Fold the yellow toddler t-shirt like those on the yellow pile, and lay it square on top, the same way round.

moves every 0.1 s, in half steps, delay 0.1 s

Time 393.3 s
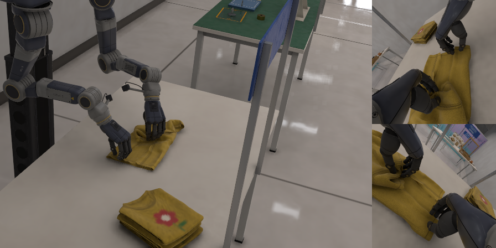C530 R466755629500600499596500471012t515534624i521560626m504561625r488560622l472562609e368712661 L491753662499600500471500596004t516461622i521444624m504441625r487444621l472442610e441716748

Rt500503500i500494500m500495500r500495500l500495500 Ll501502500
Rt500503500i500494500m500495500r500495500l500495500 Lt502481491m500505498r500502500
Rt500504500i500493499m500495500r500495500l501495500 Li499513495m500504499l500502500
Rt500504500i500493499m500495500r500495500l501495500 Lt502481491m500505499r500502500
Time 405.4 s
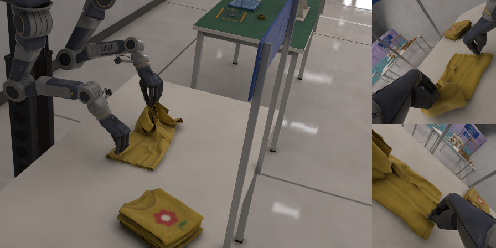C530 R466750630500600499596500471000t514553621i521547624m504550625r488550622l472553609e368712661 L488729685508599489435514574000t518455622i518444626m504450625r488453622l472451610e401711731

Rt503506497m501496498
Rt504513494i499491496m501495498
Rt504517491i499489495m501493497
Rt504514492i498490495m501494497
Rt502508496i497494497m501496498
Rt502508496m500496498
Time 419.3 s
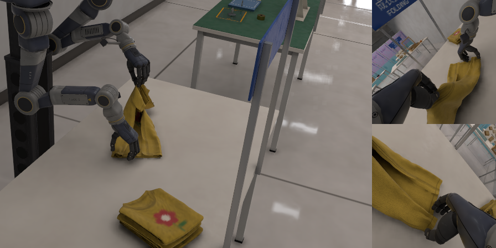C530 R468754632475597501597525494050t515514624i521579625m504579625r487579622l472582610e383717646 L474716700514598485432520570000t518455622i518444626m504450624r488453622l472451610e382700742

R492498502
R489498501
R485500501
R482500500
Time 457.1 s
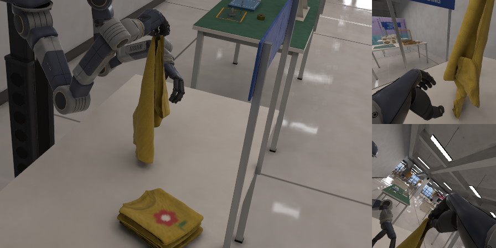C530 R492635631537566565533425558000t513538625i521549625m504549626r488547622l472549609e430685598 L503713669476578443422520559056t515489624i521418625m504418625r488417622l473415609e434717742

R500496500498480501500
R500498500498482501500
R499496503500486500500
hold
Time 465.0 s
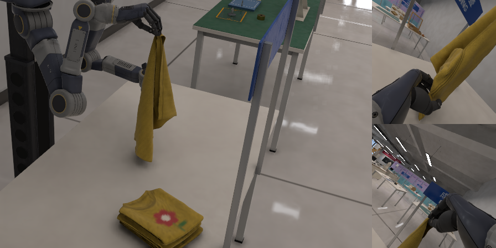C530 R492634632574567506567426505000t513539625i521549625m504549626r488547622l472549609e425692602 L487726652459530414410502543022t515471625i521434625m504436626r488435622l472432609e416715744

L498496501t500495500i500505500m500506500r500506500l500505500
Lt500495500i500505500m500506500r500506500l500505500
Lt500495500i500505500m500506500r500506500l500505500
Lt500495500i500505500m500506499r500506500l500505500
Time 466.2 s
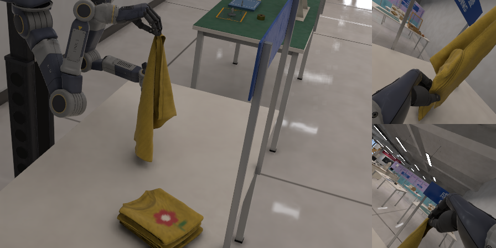C530 R492634632574567506567426505000t513539625i521549625m504549626r488547622l472549609e425692602 L487726652459530414410502543000t516462626i522448626m504451626r487453622l473450609e416716744

Lt503462482i497519491m501510494
hold
hold
Lt503465483
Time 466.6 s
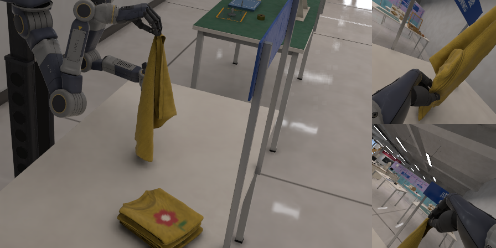C530 R492634632574567506567426505000t513539625i521549625m504549626r488547622l472549609e425692602 L487726652459530414410502543000t516459626i523446626m502454625r487453622l473451609e416716744

hold
L501498502
R496500502 L504494509502498499500
R496502497 L509492518505496496500
R496504495500502500500 L512492525507496492500
R495506494 L515490531509496491500
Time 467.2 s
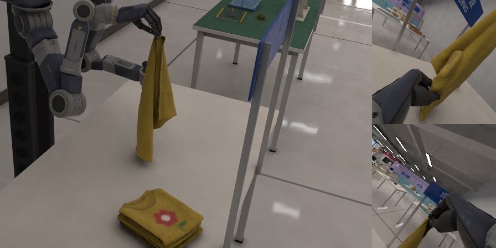C530 R492635631574567506567426505000t513539625i521549625m504549626r488547622l472549609e425693602 L489725654462533414409503542000t516459626i523446626m502454625r487453622l473451609e415715744

R495508494498502501500 L518486536513496489500
R495508494 L521484539514496489500
R494510492501502502500 L522484540514496489500
R494510492501502502500 L521482543514496487500
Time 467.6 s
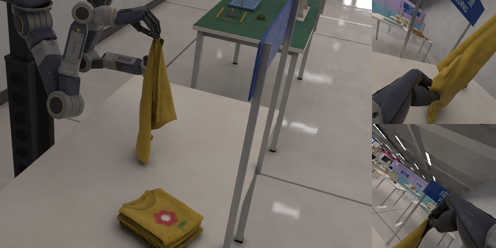C530 R491637630574567505567426505000t513539625i521549625m504549626r488547622l472549609e422695603 L494722662468544416408507539000t516459626i523446626m502454625r487453622l473451609e415715743

R494508492 L520482541511494486500
R492508493500502500500 L519482540511494486500
R493508495500504500500 L518482536512496488500
R496508495 L515480531510498488500
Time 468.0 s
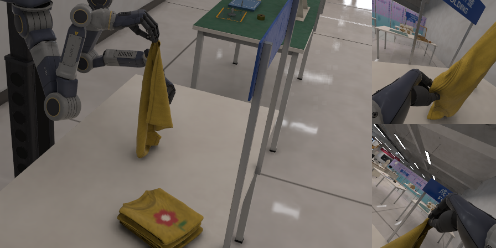C530 R490639628574568504568426503000t513539625i521549625m504549626r488547622l472549609e420697604 L499719671476555420408513536000t516459626i523446626m502454625r487453622l473451609e415715742

R497506495 L512484525509498491500
R496504495499500503500 L508486521505498493500
L503490512503498496500
hold
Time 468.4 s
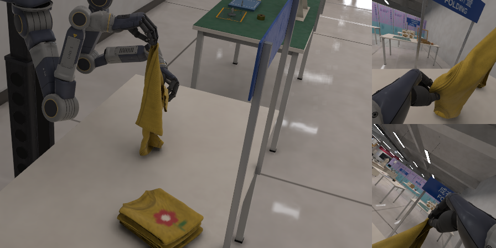C530 R489640626573569503568427503000t513539625i521550625m504549626r488547622l472549609e419698604 L502716676481561423408517535000t517459626i523446626m503454625r487453622l473451609e416716742

hold
L498500501
hold
hold
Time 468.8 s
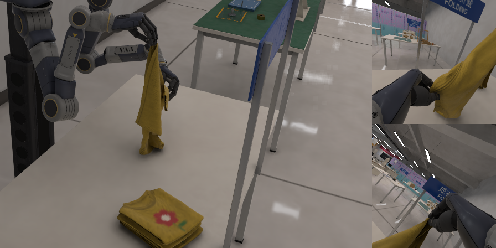C530 R489640626573569503569427503000t513539625i521550625m504549626r488547622l472549609e419698604 L502716676481561423408517535000t516459626i523446626m503454625r487453622l473451609e417716742

hold
hold
hold
hold
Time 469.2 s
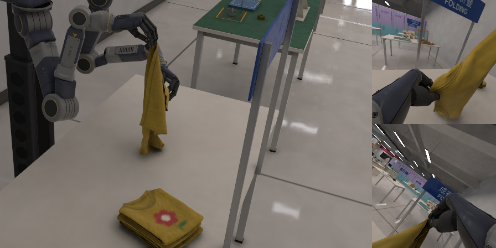C530 R489640626573569503569427503000t513539625i521550625m504549626r488547622l472549609e419698604 L502716676481561423408517535000t516459626i523446626m503454625r487453622l473451609e417716742

hold
hold
hold
hold
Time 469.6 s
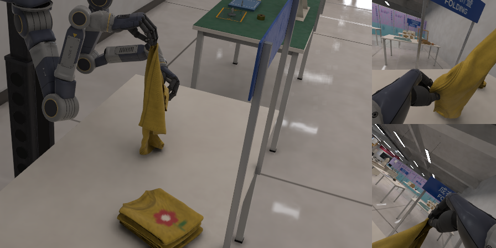C530 R489640626573569503569427503000t513539625i521550625m504549626r488547622l472549609e419698604 L502716676481561423408517535000t516459626i523446626m503454625r487453622l473451609e417716742

hold
hold
hold
hold
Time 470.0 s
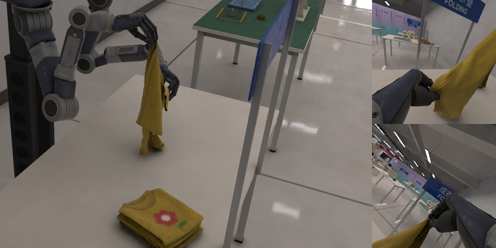C530 R489640626573569503569427503000t513539625i521550625m504549626r488547622l472549609e419698604 L502716676481561423408517535000t516459626i523446626m503454625r487453622l473451609e417716742

hold
hold
hold
hold
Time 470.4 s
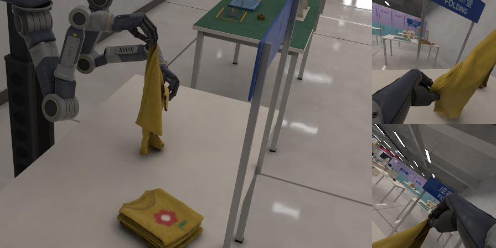C530 R489640626573569503569427503000t513539625i521550625m504549626r488547622l472549609e419698604 L502716676481561423408517535000t516459626i523446626m503454625r487453622l473451609e417716742

hold
hold
hold
hold
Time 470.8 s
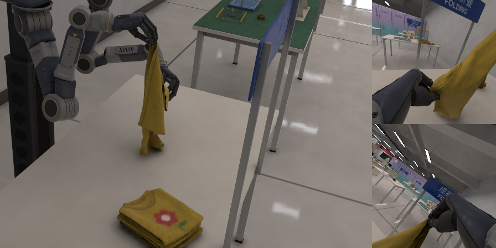C530 R489640626573569503569427503000t513539625i521550625m504549626r488547622l472549609e419698604 L502716676481561423408517535000t516459626i523446626m503454625r487453622l473451609e417716742

hold
hold
hold
R497500499 L502494508503500496500
R496502497500502500500 L506488517505498493500
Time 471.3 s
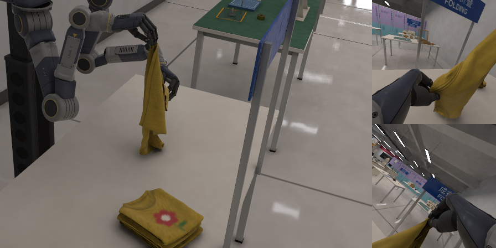C530 R489641626573569503569427503000t513539625i521550625m504549626r488547622l472549609e419698604 L502715677482562423408517536000t517459626i523446626m503454625r487453622l473451609e417716742

R496504495 L511482522506498490500
R496506495 L511478523507498488500
R495506494500502500500 L512476525507498488500
R495506494 L512474525509498487500
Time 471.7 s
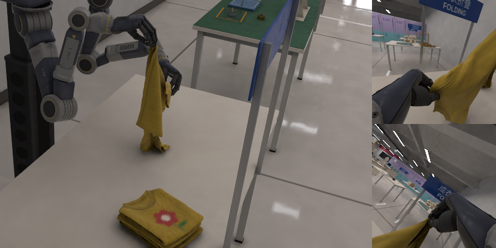C530 R489642625573569502569427502000t513539625i521550625m504549626r488547622l472549609e417699605 L506711682489567426409523535000t517459626i523446626m503454625r487453622l473451609e419716741

R495508494500502500500 L513468527511496486500
R494510492 L513466527511496486500
R494508492500502500500 L513462527510498484500
R494508492501502502500 L514458529511498481500
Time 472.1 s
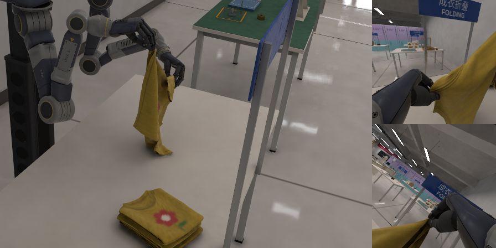C530 R488644623573569501569427501000t513539625i521550625m504549626r488547622l472549609e414702607 L509704688498573432412531535000t517459626i523446627m503454625r487453622l473451609e423717741

R493510490499502503500 L514454529510498480500
R493512490 L513450527512498479500
R493512490500504500500 L511448523512498479500
R493510490 L512446521509500478500
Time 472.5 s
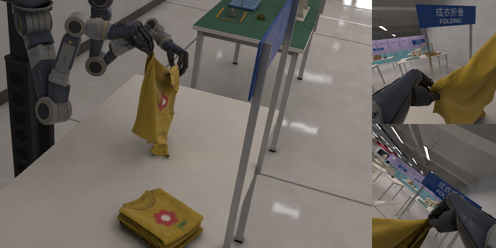C530 R487647620572570500570428500000t513539625i521550625m504549626r488547622l472549609e412704608 L513694694512578438417542537000t517459626i523446627m503454625r487453622l473451609e429717741

R493510490499502503500 L511444519509500478500
R493512490499502503500 L511442514511500477500
R493512490 L509442509509500478500e548496512
R493510490500502500500 L505442506509500478500
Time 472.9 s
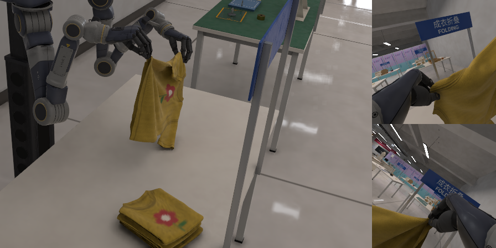C530 R486650618571571498571429499000t513539625i521550625m504549626r488547622l472549609e409706610 L517681697526579444425553540000t517459626i523446627m503454624r487453622l473451609e439716742

R493510490501504502500 L503444505507500479500
R493510490 L504446503508502480500
R493510490500502500500 L503448501508502480500
R496508491500502500500 L502450499506502481500
